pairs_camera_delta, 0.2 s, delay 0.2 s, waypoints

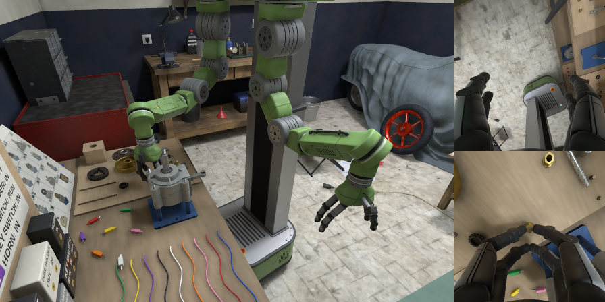R -277 101 976, 1 85 53, 98 9 -16, 8, tips 18 -11 146, 18 13 146, -18 6 145, -18 -5 145. L 345 208 756, 1 85 52, -100 2 -2, 126, tips 18 74 147, 18 -74 147, -18 -74 147, -18 74 147. Base. Camera 645, -1 -85 -52

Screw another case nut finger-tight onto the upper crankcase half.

R: position x=-13 y=-12 z=-10 rotation rx=-0.3 ry=-0.8 rz=-0.3 grip=-8 thumb thumb_x=+0 thumb_y=+10 thumb_z=-5 index index_x=+0 index_y=-17 index_z=-7 middle middle_x=+0 middle_y=-12 middle_z=-6 ring ring_x=+0 ring_y=+12 ring_z=-6 | L: position x=+0 y=+0 z=+0 rotation rx=+0.3 ry=+0.1 rz=+0.2 | base forward=+0 left=+0 turn_left=+0.0
